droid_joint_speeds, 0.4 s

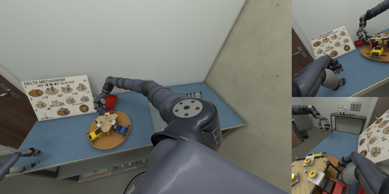R joints 59 37 -63 48 114 -73 -41, 593 -231 93, -42 34 -84, 67 74 -3, 9, tips 15 36 125, 24 60 126, 7 60 126, -9 40 59, -21 39 54. L joints 36 31 -31 73 90 -56 -39, 613 143 101, -1 -47 -88, -68 65 -34, 20, tips 15 -30 124, 21 -64 126, 4 -64 125, -12 -65 122, -27 -67 110. Torso joints 803. Base. Head -55 46. Camera 96 -67 666, 40 -57 -72, -82 -57 0

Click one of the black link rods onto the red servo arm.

[0.01, 0.00, 0.00, -0.01, 0.00, -0.01, 0.00, 0.85, 0.000, -0.003, 0.000, 0.000, -0.003, 0.000, -0.002, -0.002, -0.001, 0.001, 0.000, 0.008, -0.002, -0.001, 0.008, 0.00, 0.00, 0.00, 0.00, 0.00, 0.00, 0.00, 0.80, 0.000, 0.000, 0.000, 0.000, 0.000, 0.000, 0.000, 0.000, 0.000, 0.000, 0.000, 0.000, 0.000, 0.000, 0.000, 0.000, 0.000, 0.000, 0.000, 0.00, 0.00]
